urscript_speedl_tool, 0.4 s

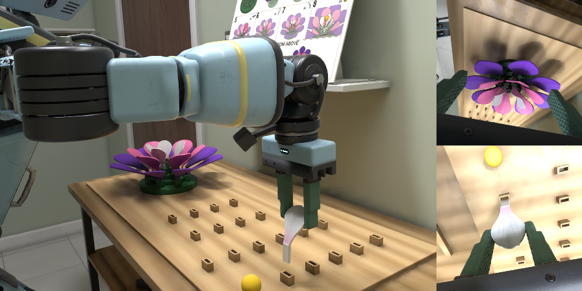R 115 235 568, 3 100 1, -53 0 85, 43. L -316 125 1241, 25 90 -36, 80 2 60, 110. Base. Camera 351, -1 21 98, 100 4 0

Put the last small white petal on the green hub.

speedl(in_tool([-0.025, 0.172, -0.185, 0.01, 0.00, 0.39]), a=5) # right
rq_move(179) # right
speedl(in_tool([0.000, 0.000, 0.000, 0.00, 0.00, 0.00]), a=5) # left
rq_move(0) # left
set_base([0.000, 0.000, 0.000])
